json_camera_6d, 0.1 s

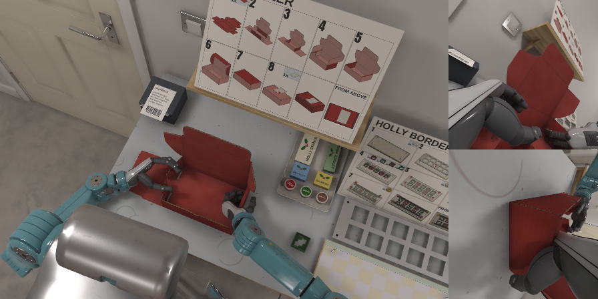R 67 149 1446, 48 -41 78, -88 -20 43, 27, tips 15 25 124, 21 67 125, 4 68 125. L -156 89 1422, 93 38 -5, -38 91 -18, 43, tips 20 -19 125, 21 -76 125, 5 -79 125. Base. Camera 2281, 0 -39 -92
{"right": {"position": [0.067, 0.149, 1.446], "rotation": [0.018, 0.891, 0.454, -0.878, -0.203, 0.433], "gripper": 0.027, "thumb": [0.015, 0.025, 0.124], "index": [0.021, 0.067, 0.125], "middle": [0.004, 0.068, 0.125]}, "left": {"position": [-0.156, 0.089, 1.422], "rotation": [0.022, -0.180, -0.983, -0.378, 0.909, -0.175], "gripper": 0.043, "thumb": [0.020, -0.019, 0.125], "index": [0.021, -0.076, 0.125], "middle": [0.005, -0.079, 0.125]}, "base": [0.000, 0.000, 0.000]}

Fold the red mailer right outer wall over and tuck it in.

{"right": {"position": [0.073, 0.152, 1.453], "rotation": [0.039, 0.880, 0.473, -0.873, -0.200, 0.445], "gripper": 0.022, "thumb": [0.015, 0.029, 0.124], "index": [0.021, 0.069, 0.126], "middle": [0.004, 0.064, 0.125]}, "left": {"position": [-0.156, 0.091, 1.426], "rotation": [0.022, -0.179, -0.984, -0.378, 0.910, -0.174], "gripper": 0.045, "thumb": [0.016, -0.018, 0.124], "index": [0.021, -0.076, 0.126], "middle": [0.005, -0.078, 0.125]}, "base": [0.000, 0.000, 0.000]}
